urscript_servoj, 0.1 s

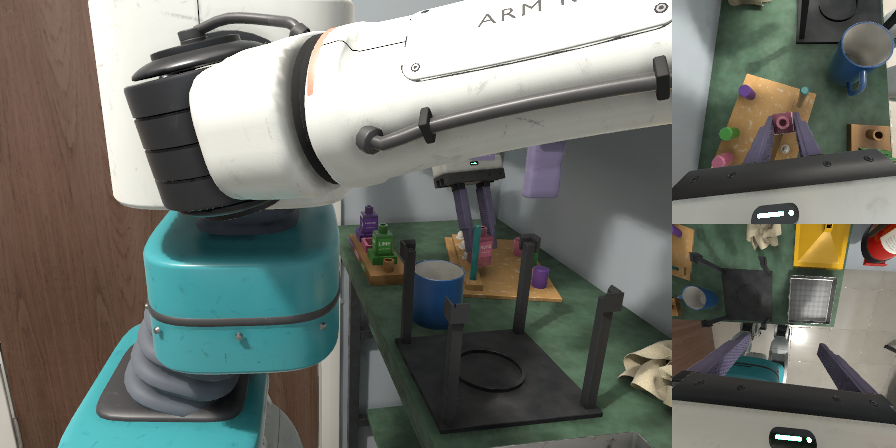R joints 103 32 -57 122 -57 115 -79, 277 -126 331, 0 0 -100, 0 -100 0, 128. L joints -46 109 22 101 125 -50 -69, 433 357 70, 13 -40 -91, -96 -28 -1, 33. Torso joints 334. Base. Camera 101 -575 427, 6 95 -32, 100 -6 1
servoj([1.8018, 0.5578, -1.0013, 2.1280, -0.9880, 2.0141, -1.3777]) # right
rq_move(0) # right
servoj([-0.8036, 1.9002, 0.3810, 1.7604, 2.1863, -0.8707, -1.2052]) # left
rq_move(189) # left
set_torso([0.334])
set_base([0.000, 0.000, 0.0000])

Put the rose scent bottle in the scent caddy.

servoj([-0.6699, 1.7842, 0.3100, 1.7957, 2.0980, -0.9687, -1.2023]) # left
rq_move(207) # left
set_base([0.000, 0.000, -0.0001])
